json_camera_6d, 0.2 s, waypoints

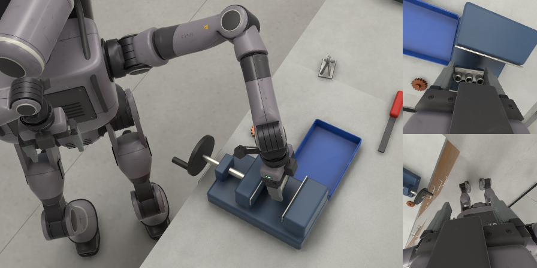R -325 35 1387, 9 52 85, -97 23 -4, 94. L 206 125 1560, 24 57 79, -43 79 -44, 70. Camera 1507, -9 -52 -85
{"right": {"position": [-0.325, 0.035, 1.387], "rotation": [0.214, 0.822, -0.527, -0.973, 0.227, -0.040], "gripper": 0.094}, "left": {"position": [0.206, 0.125, 1.560], "rotation": [0.872, 0.232, -0.431, -0.428, 0.789, -0.441], "gripper": 0.070}}

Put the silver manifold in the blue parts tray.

{"right": {"position": [-0.326, 0.035, 1.387], "rotation": [0.214, 0.822, -0.527, -0.973, 0.228, -0.040], "gripper": 0.094}, "left": {"position": [0.200, 0.105, 1.525], "rotation": [0.871, 0.232, -0.433, -0.429, 0.789, -0.440], "gripper": 0.060}}
